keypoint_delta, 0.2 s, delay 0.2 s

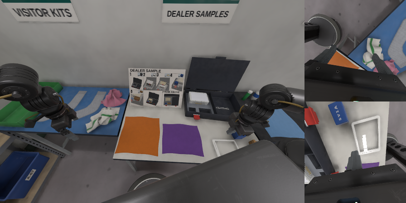R 445 559 263, -1 100 0, -3 0 -100, 0. L -381 464 243, 0 100 0, -45 0 89, 110. Base. Head -17 48. Camera 666, 0 75 67, 100 0 0

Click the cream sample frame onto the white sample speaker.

R504507470504500536502500462 L500500500 B500500500 E501500
